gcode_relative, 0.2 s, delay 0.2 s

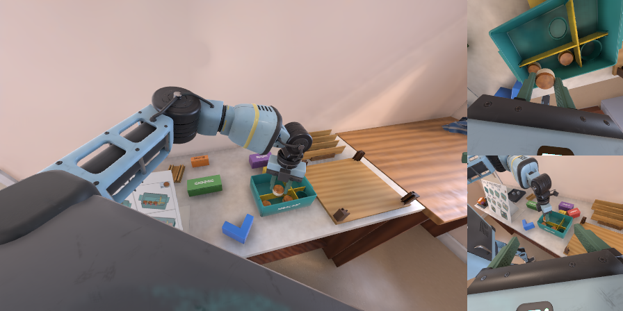R 391 -295 1244, 23 83 -50, 97 -26 0, 110. L 458 -3 980, -9 0 -100, 0 -100 0, 38. Base. Camera 93 29 1445, 68 26 -68, 36 -93 0

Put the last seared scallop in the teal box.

T2 G91 G1 X0.2 Y-0.2 Z-0.3 A0.2 B-0.1 C0.1 S35.4
